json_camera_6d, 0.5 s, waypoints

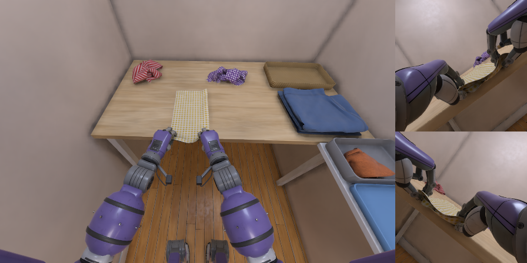R 21 28 597, -17 -9 98, -19 -97 -13, 0, tips 16 40 123, 25 54 125, 6 54 124, -10 43 56. L -107 27 602, 18 -10 98, -19 97 13, 0, tips 16 -43 122, 23 -57 125, 6 -56 125, -10 -43 55. Base. Head 0 54. Camera 1317, 0 -58 -81
{"right": {"position": [0.021, 0.028, 0.597], "rotation": [-0.967, 0.207, -0.150, -0.190, -0.974, -0.125], "gripper": 0.000, "thumb": [0.016, 0.040, 0.123], "index": [0.025, 0.054, 0.125], "middle": [0.006, 0.054, 0.124], "ring": [-0.010, 0.043, 0.056]}, "left": {"position": [-0.107, 0.027, 0.602], "rotation": [0.966, 0.209, -0.152, -0.190, 0.973, 0.130], "gripper": 0.000, "thumb": [0.016, -0.043, 0.122], "index": [0.023, -0.057, 0.125], "middle": [0.006, -0.056, 0.125], "ring": [-0.010, -0.043, 0.055]}, "base": [0.000, 0.000, 0.000], "head": [0.000, 0.950]}

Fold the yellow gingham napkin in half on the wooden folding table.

{"right": {"position": [0.021, 0.029, 0.598], "rotation": [-0.966, 0.208, -0.151, -0.190, -0.974, -0.124], "gripper": 0.000, "thumb": [0.017, 0.056, 0.117], "index": [0.022, 0.045, 0.121], "middle": [0.005, 0.046, 0.121], "ring": [-0.010, 0.042, 0.056]}, "left": {"position": [-0.109, 0.040, 0.602], "rotation": [0.966, 0.209, -0.152, -0.190, 0.973, 0.129], "gripper": 0.048, "thumb": [0.015, -0.013, 0.124], "index": [0.023, -0.080, 0.126], "middle": [0.006, -0.081, 0.125], "ring": [-0.010, -0.042, 0.064]}, "base": [0.000, 0.000, 0.000], "head": [0.000, 0.950]}
